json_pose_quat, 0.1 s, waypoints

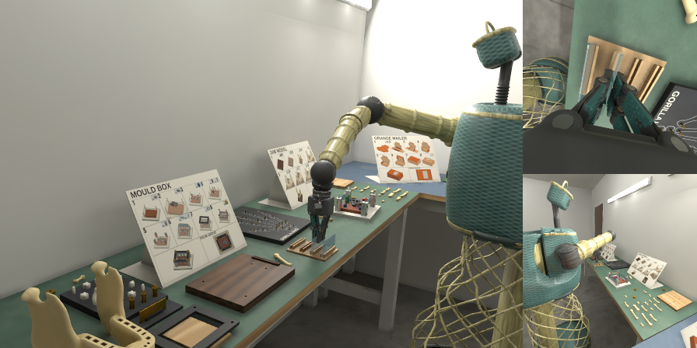R 599 435 923, -1 0 -100, 99 -17 -1, 3. Base. Camera 244 1921 1487, 36 -91 -22, -93 -37 4
{"arm": {"position": [0.599, 0.435, 0.923], "rotation": [0.002, -0.765, -0.644, 0.002], "gripper": 0.003}, "base": [0.000, 0.000, 0.000]}

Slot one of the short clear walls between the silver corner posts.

{"arm": {"position": [0.599, 0.435, 0.927], "gripper": 0.000}}
